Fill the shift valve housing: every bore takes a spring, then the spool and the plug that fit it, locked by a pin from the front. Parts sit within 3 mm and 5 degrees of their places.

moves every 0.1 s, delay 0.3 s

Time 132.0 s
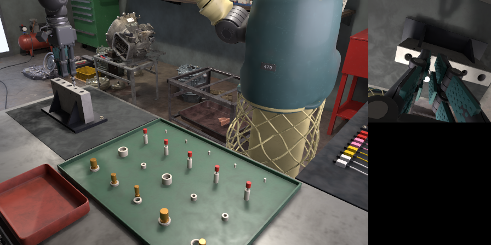C529 R401584493500600500426500568010e457477587

R502502499
R503505498
R502506499
R501506499
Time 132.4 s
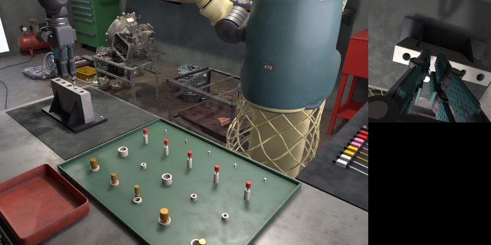C529 R401584493500600500426500568010e457477587

R501508499
R501509500
R501512501
R501515501
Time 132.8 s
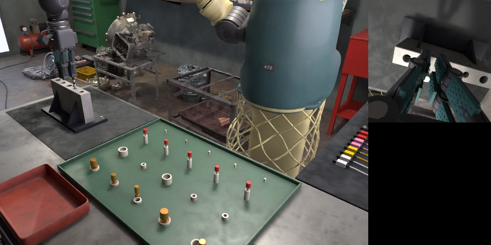C529 R402587493500600500426500568010e457478586

R501517500
R501516500e494507498
R501511500
R500505500
